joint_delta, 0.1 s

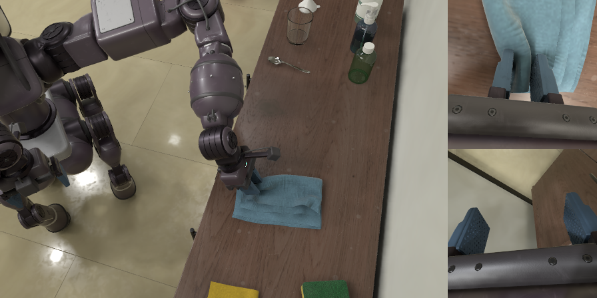R joints 135 35 -54 112 -83 112 -72, 587 75 956, 0 0 -100, 0 100 0, 94. L joints -33 111 72 102 -110 66 85, 752 516 825, 37 31 -88, 73 -68 6, 24. Torso joints 10. Camera 1108 295 1691, -48 20 -85, 47 88 -5

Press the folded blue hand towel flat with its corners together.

R500500500499500500499500 L501464493519500417524500
